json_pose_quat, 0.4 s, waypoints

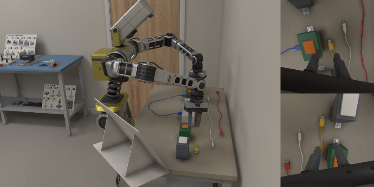R 500 -300 118, -5 -18 -98, -94 -32 11, 34. L 503 256 118, 4 14 -99, 92 -40 -2, 34. Base. Camera 529 -1581 806, -22 90 -37, 98 22 -4
{"right": {"position": [0.500, -0.300, 0.118], "rotation": [0.091, 0.812, -0.576, 0.031], "gripper": 0.034}, "left": {"position": [0.503, 0.256, 0.118], "rotation": [0.048, -0.835, -0.545, -0.055], "gripper": 0.034}, "base": [0.000, 0.000, 0.000]}

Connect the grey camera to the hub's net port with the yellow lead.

{"right": {"position": [0.523, -0.360, 0.085], "rotation": [0.107, 0.715, -0.691, 0.014]}, "left": {"position": [0.525, 0.251, 0.083], "rotation": [0.062, -0.723, -0.685, -0.062]}}
